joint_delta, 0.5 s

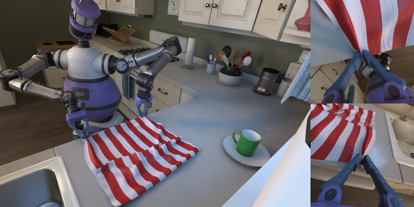R joints 85 -2 -100 86 28 -43 -108, 529 218 938, 59 64 -49, 74 -68 0, 2. L joints 17 118 -28 130 108 -67 70, 294 440 936, -3 -3 -100, 71 -70 0, 2. Torso joints 188. Camera 1100 587 1471, -87 -9 -49, -14 99 7

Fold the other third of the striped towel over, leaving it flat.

R563585511666584419501499 L530495522518667410479498
